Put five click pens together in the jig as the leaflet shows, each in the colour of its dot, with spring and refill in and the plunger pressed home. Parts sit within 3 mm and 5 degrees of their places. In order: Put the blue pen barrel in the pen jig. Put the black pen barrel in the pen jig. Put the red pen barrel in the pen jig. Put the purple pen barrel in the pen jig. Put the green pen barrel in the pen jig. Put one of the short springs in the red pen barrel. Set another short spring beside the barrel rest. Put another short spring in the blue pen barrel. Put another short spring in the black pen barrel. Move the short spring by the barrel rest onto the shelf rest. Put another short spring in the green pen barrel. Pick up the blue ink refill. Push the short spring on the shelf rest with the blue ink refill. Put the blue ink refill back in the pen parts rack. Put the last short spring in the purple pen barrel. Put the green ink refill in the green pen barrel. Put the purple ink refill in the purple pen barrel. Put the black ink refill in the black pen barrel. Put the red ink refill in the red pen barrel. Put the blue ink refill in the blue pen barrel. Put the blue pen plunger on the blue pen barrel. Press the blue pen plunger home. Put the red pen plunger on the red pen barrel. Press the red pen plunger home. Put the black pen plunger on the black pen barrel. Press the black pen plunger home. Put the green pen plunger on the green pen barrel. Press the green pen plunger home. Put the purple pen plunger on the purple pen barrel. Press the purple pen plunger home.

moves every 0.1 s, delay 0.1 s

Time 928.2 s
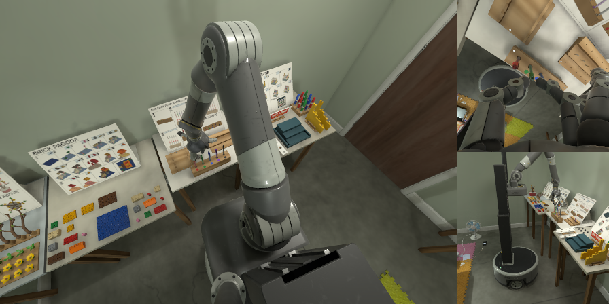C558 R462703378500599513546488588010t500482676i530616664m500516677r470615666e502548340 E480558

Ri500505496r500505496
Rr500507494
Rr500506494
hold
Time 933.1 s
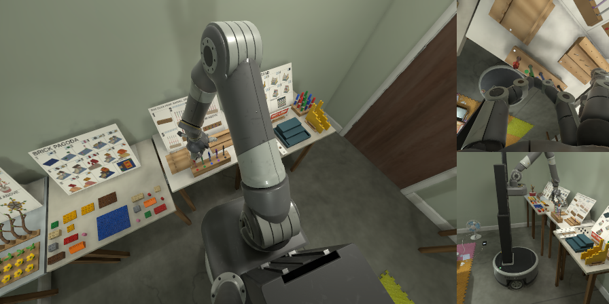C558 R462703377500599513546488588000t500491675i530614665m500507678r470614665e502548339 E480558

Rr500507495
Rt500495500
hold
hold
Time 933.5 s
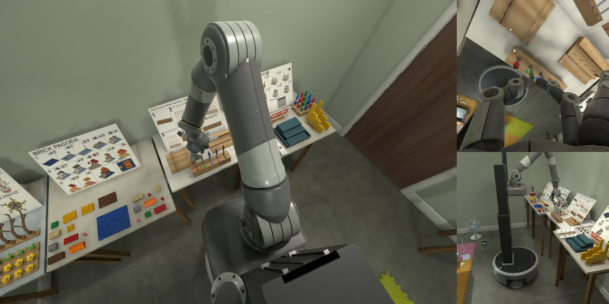C558 R462703377500599513546488588012t500481676i530624657m500517678r470625657e502548339 E480558

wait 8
R500504500e500504500
R500509500e500509500
R500509500e500509499
R500504500e501505499
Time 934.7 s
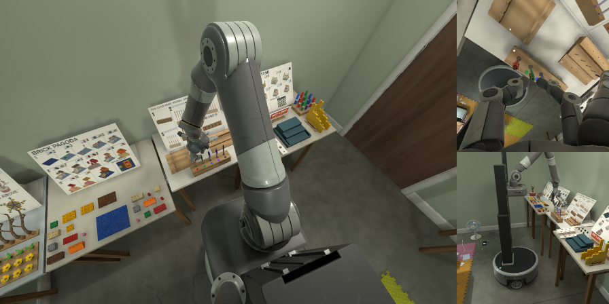C558 R462704377500599513546488588012t500481676i530625657m500517678r470625657e501548340 E480558

Re501501500
R501500500
hold
hold
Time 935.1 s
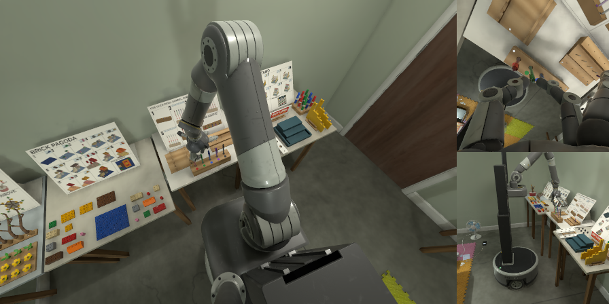C558 R462703377500599513546488588012t500481676i530625657m500517678r470625657e502548339 E480558

Rt500504500m500496500
Rt500505500m500495500
hold
Rt500505500m500495500
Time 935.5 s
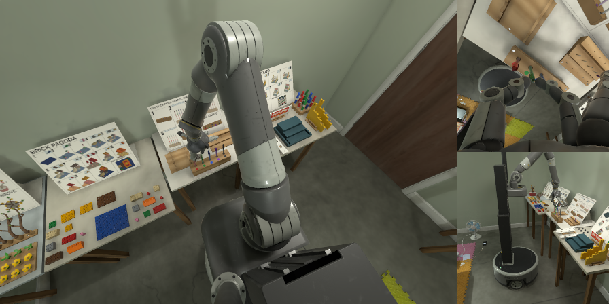C558 R462703377500599513546488588006t500484676i530625657m500514678r470625657e502548340 E480558

Rt500505500m500495500
Rt500501500m500499500
Rt500502498i500498502m500495497r500498502
Rt500505497i500493506m500491495r500493506
Rm500491496
Ri500492506r500492506
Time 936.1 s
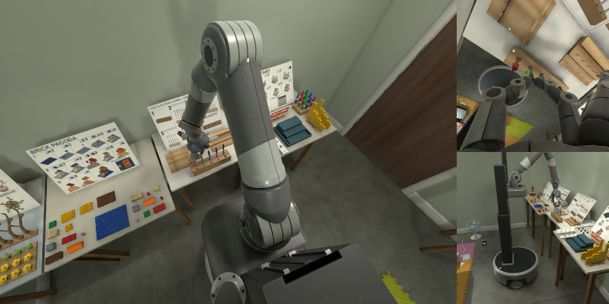C558 R462703377500599513546488588001t500486675i530623659m500511678r470623659e502548340 E480558

Ri500492506r500492506
Ri500492506r500492506
Ri500492505r500492505
Ri500492505r500492505
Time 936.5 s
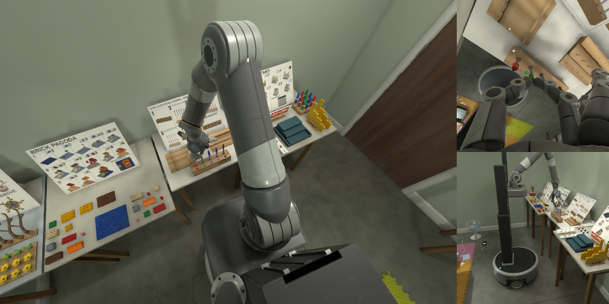C558 R462703377500599513546488588001t500487675i530613666m500511677r470613666e502548340 E480558

Ri500492505r500492505
Ri500492505r500492505
Ri500492505r500493504
hold
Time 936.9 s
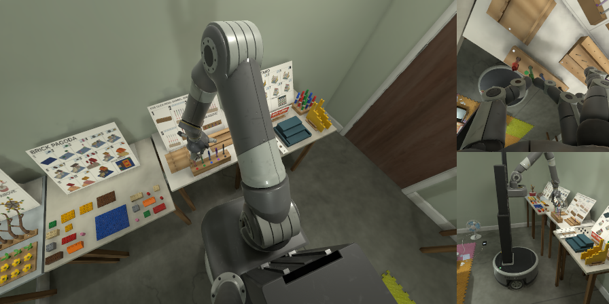C558 R462703377500599513546488588001t500487675i530603672m500511677r470603672e502548340 E480558

hold
Ri500499500r500498501
R500497500e499497500
R500494500e499494500
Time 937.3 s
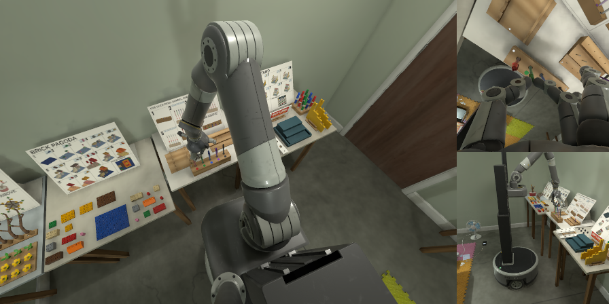C558 R462703377500599513546488588001t500487675i530598676m500511677r470599675e502548340 E480558

R500494500i500498500r500498500e500494500
Re500497500
Ri500497501r500498501
hold
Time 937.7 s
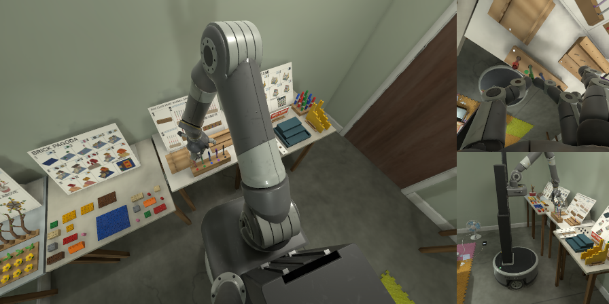C558 R462703377500599513546488588001t500487675i530595676m500511677r470596675e502548340 E480558

hold
hold
hold
hold
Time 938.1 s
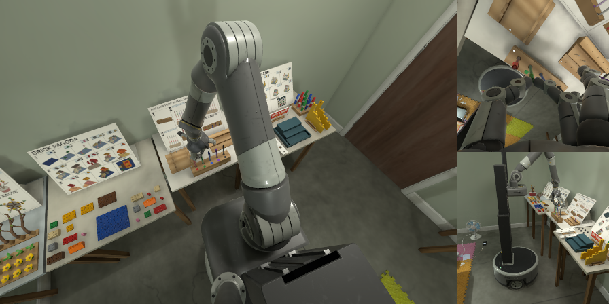C558 R462703377500599513546488588001t500487675i530594676m500511677r470596676e502548340 E480558

hold
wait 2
R500503500e500504500
R500507500e500507500
R500506500e500506500
